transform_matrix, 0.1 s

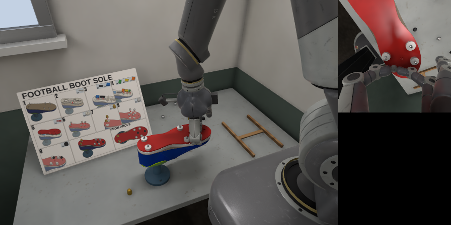R 398 59 169, -7 -12 -99, 86 -51 0, 12, tips 0 -20 158, 30 110 168, 0 15 160, -30 110 168. Base. Camera -78 331 656, 76 -28 -59, -36 -93 -2
matrix: 0.507 0.859 -0.069 0.398 0.851 -0.512 -0.119 0.059 -0.137 0.002 -0.991 0.169; gripper: 0.012; thumb: 0.000 -0.020 0.158; index: 0.030 0.110 0.168; middle: 0.000 0.015 0.160; ring: -0.030 0.110 0.168
base: 0.000 0.000 0.000

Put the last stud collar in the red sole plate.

matrix: 0.508 0.859 -0.068 0.398 0.851 -0.512 -0.118 0.059 -0.136 0.002 -0.991 0.169; gripper: 0.000; thumb: 0.000 -0.018 0.157; middle: 0.000 0.012 0.158; ring: -0.030 0.109 0.168
